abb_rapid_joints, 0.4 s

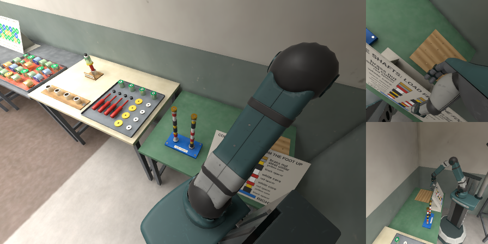R joints 83 25 118 37 -20, 108 -381 979, -27 54 -80, 36 -71 -60, 64, tips 15 7 124, 21 86 125, 4 86 125. Torso joints 700. Base. Head -36 52. Camera 1 129 1645, 50 -36 -78, -58 -81 0
MoveAbsJ [83.2,25.2,117.9,37.1,-20.0], vmax, fine, tool0;
g_MoveTo 63.9;
Set_thumb [14.7,7.2,124.2];
Set_index [21.2,86.0,125.5];
Set_middle [3.9,86.2,125.1];
Set_torso [699.5];
Set_base [0.0,0.0,0.0];
Set_head [-35.6,51.7];

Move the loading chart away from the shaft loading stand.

MoveAbsJ [82.1,21.5,112.0,46.5,-20.1], vmax, fine, tool0;
g_MoveTo 63.8;
Set_thumb [14.8,7.1,124.2];
Set_index [20.9,85.8,125.2];
Set_middle [4.0,86.4,125.1];
